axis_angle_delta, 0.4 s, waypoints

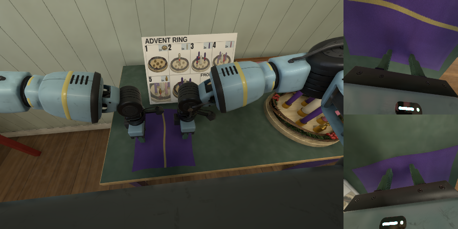R 440 -87 22, 0 0 -100, -100 2 0, 46. L 442 90 23, 0 0 -100, -100 2 0, 46. Base. Head -6 54. Camera 181 -7 513, 58 -6 -81, -10 -99 0

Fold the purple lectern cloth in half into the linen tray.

right position: 0.0 0.0 -0.8; rotation: 0.57 -0.74 0.37 0.1
left position: 0.0 0.0 -0.9; rotation: -0.83 -0.53 -0.16 0.1
base: 0.0 0.0 0.0
